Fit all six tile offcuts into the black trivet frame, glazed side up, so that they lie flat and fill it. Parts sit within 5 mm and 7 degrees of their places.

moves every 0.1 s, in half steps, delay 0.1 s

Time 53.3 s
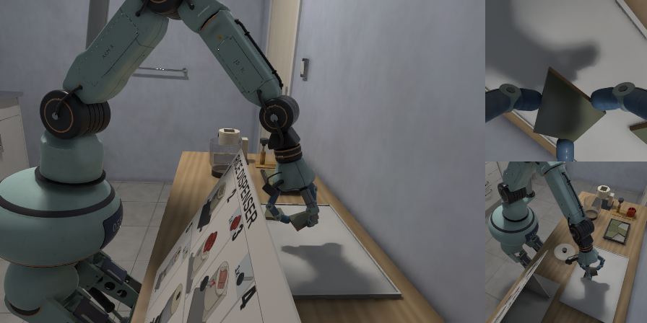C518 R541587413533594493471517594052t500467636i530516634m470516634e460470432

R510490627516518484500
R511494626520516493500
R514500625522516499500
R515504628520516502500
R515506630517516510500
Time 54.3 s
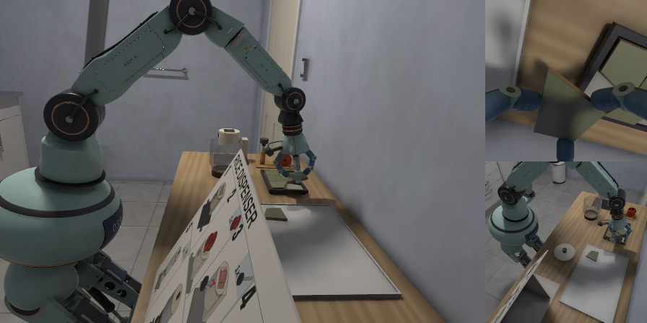C518 R550589483518598506507493600052t500467636i530516634m470516635e467477458

R508534553498508531500
R503530530498504520500
R501522514498502511500
R500516507
R501508503
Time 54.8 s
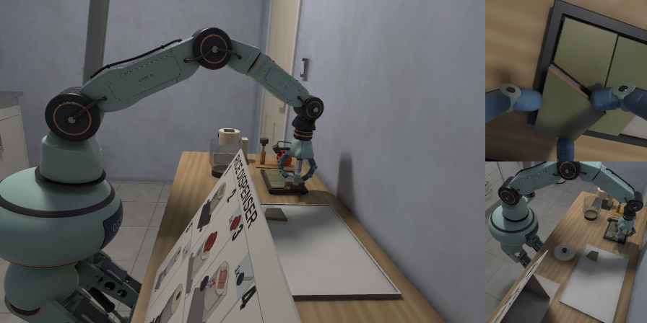C518 R551596493496600503514497599052t500467636i530516634m470516635e478496466

R500502500
hold
hold
R501506498
R500510496498502499500
R499512497
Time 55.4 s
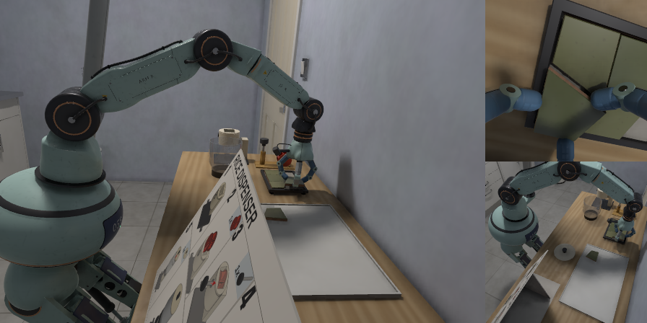C518 R551598494496600503514497599052t500467636i530516634m470516635e479497467

R500510500i493498499
R502508501
Rt500503499i495498499m505499499
Rt500501500i498499499m502499500
R498498499t500499502i501500501m499500502
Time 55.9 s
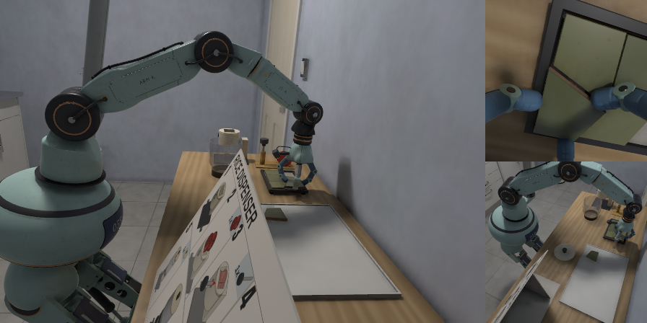C518 R551600493497600503515498599052t500467636i530516635m470517635e479498467

R498494499t500496504i503501503m497501503
R500490500t500494506i504502506m496502506
R500488500t500494506i504503507m496503507
R500488500t500497503m498502505
R500492500m500501502
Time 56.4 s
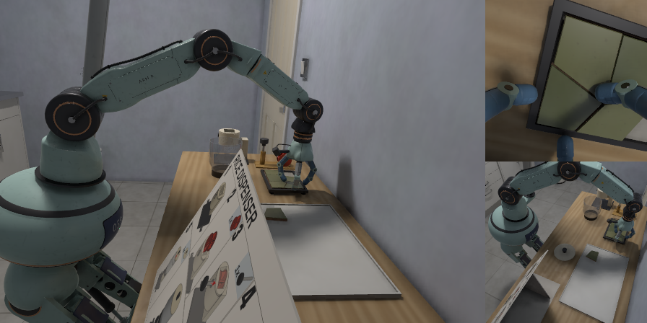C518 R551598493497600503515498599065t500460643i536519642m465520642e479497467

Ri499501500
hold
Rt500499500
R500498500501500498500
R498486496501500494500
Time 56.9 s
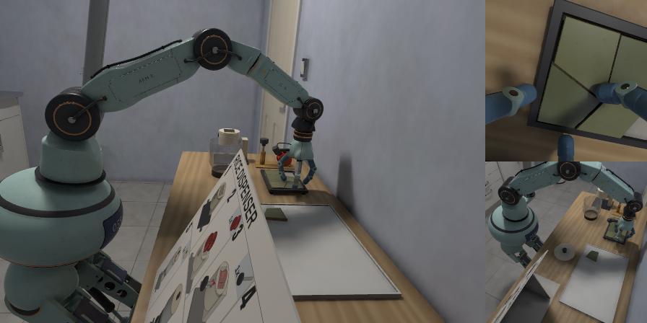C518 R551597493497600503515498599065t500460643i535520643m465520643e479497467

R494474490503500488500
R488466477506498474500
R481462458508498463500
R468460429506496455500
R457462404504496454500
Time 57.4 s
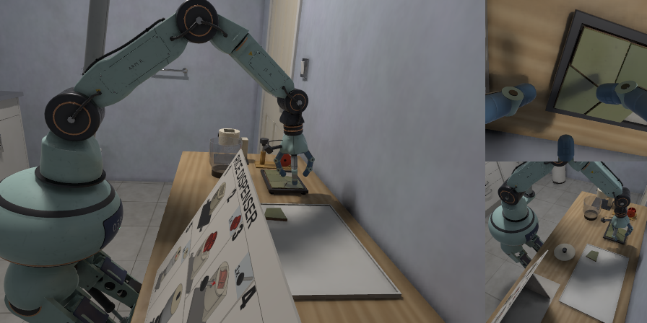C518 R548589486520598507512490599065t500459643i535521643m465520643e469481462

R449476390497494470500
R450496389491494492500
R454510386487494513500
R456520390486494531500
R467530411489496542500
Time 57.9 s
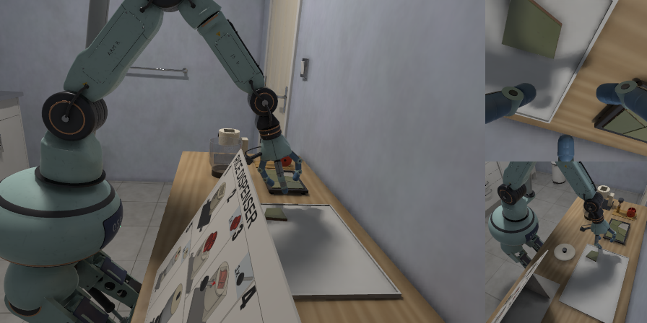C518 R535586456531595504505494600065t500459643i535521643m465520643e454465449

R480534437492498544500
R489536463496498535500
R495532481497498521500
R496524491497500512500
R499516497
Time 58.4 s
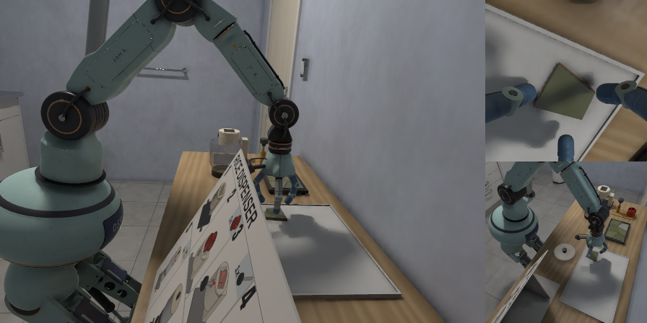C518 R529595443502600500503500600065t500459643i535521643m465520643e463472444

hold
hold
hold
R501510503
R501522503502500501500
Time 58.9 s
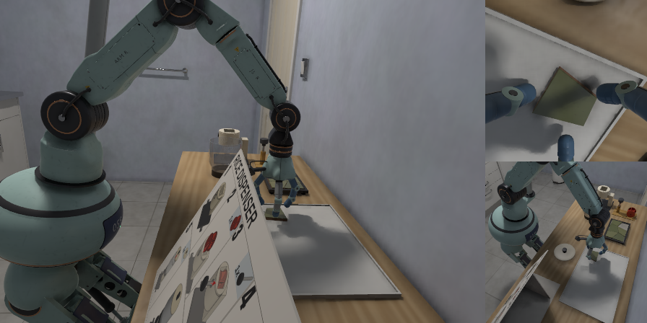C518 R529596443501600500503500600065t500459643i535521643m465520643e465474444

R502532501
R503534499t500503497i496497494m504498494
R500530500t500505494
R499528502t500505494i496497494m504498494
R498524503t500505496i498499497m502499496
